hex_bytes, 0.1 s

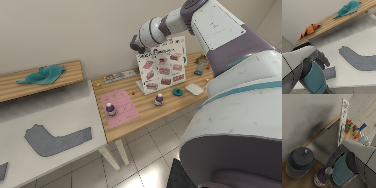R 57 481 873, 0 100 0, 87 0 50, 20, tips 21 37 154, 30 77 156, 6 76 155. L -507 377 21, 0 100 0, 76 0 -66, 84, tips 21 -6 154, 30 -110 154, 6 -110 154. Base. Head -49 45. Camera 573, 0 70 71, 100 0 0

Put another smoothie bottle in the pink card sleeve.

800800800800800800F8180C8627F68017C97F78007E68018008008008008008004A2800800800800800800800800800800800800800800
